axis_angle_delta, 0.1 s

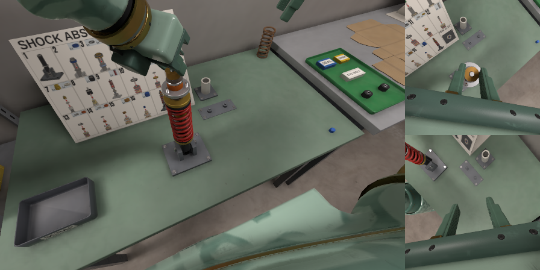R 524 -393 360, 15 30 -94, 88 -48 -1, 50. L 439 -85 348, 37 -43 -82, -76 -65 0, 26. Camera 161 -27 545, 50 -21 -84, -39 -92 0

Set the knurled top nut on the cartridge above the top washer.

right position: 0.1 0.0 0.0
left position: 0.1 -0.1 -0.5; rotation: 0.06 0.03 -1.00 11.7; gripper: 0.0
